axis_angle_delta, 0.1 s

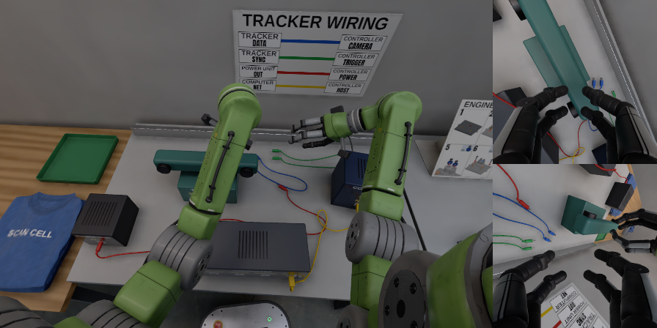R 561 -217 1127, 31 71 -64, -24 71 67, 59, tips 18 -37 147, 18 38 147, -18 21 147, -18 -22 146. L 541 -12 1109, 32 9 -94, 77 -61 20, 20, tips 18 18 146, 18 -18 147, -18 -18 147, -18 18 147. Base. Head -6 55. Camera 108 -11 1667, 57 -6 -82, -11 -99 0

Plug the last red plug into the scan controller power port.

right position: 0.0 0.0 0.0; rotation: -0.99 -0.07 -0.10 0.1; gripper: 5.9; thumb: 0.0 0.0 0.0; index: 0.0 0.0 0.0; middle: 0.0 0.0 0.0; ring: 0.0 0.0 0.0
left position: 0.0 0.0 0.0; rotation: -0.98 -0.18 -0.05 0.1; gripper: 2.0; index: 0.0 0.1 0.0; middle: 0.0 0.0 0.0; ring: 0.0 0.0 0.0
base: 1.6 -4.2 -4.8
head: 0.0 -0.1
